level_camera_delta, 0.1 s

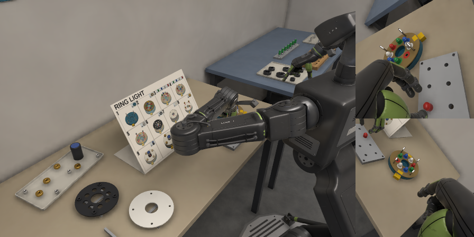R 555 574 1176, -1 100 -1, -98 -1 22, 72, tips 15 -12 123, 15 105 124, 7 44 75, -10 40 66, -21 39 60. L 221 703 1000, 1 100 -1, -25 0 -97, 28, tips 15 -26 124, 24 -68 125, 6 -68 126, -10 -40 66, -21 -39 60. Base. Camera 1614, -1 55 83, 100 2 0

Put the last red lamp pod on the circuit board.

R500500500500500500501t501500500i500500501m500500500r500500500l500500500 L500510500500500500501t500500500i500499500m500500500r500500500l500500499 B500500500
